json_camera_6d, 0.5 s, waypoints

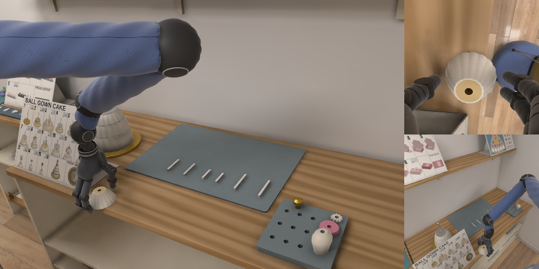R -354 208 1259, 3 83 56, -51 50 -70, 103, tips 0 -64 177, 15 62 178, -15 62 178. Base. Camera 788, -10 -87 -49
{"arm": {"position": [-0.354, 0.208, 1.259], "rotation": [0.859, 0.265, -0.438, -0.511, 0.496, -0.702], "gripper": 0.103, "thumb": [0.000, -0.064, 0.177], "index": [0.015, 0.062, 0.178], "middle": [-0.015, 0.062, 0.178]}, "base": [0.000, 0.000, 0.000]}

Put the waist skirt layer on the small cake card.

{"arm": {"position": [-0.355, 0.220, 1.257], "rotation": [0.880, 0.351, -0.320, -0.475, 0.673, -0.567], "gripper": 0.103, "thumb": [0.000, -0.064, 0.177], "index": [0.015, 0.062, 0.178], "middle": [-0.015, 0.062, 0.178]}, "base": [0.000, 0.000, 0.000]}
